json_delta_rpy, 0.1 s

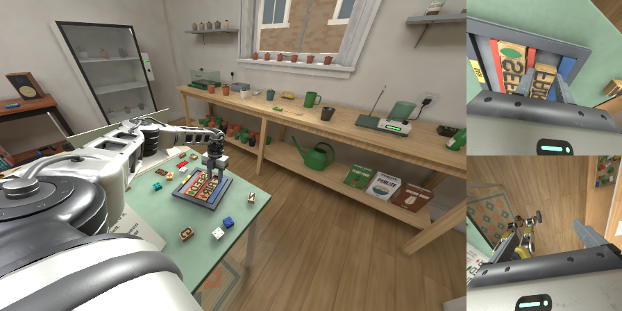R 312 -345 1241, 0 0 -100, 0 -100 0, 110. L 450 456 860, -17 -5 -98, 30 -96 0, 41. Base. Head 40 36. Camera 107 56 1374, 62 52 -59, 64 -77 0

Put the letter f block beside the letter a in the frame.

{"left": {"position": {"x": -0.2, "y": 0.1, "z": -0.3}, "grip": 0.51}}
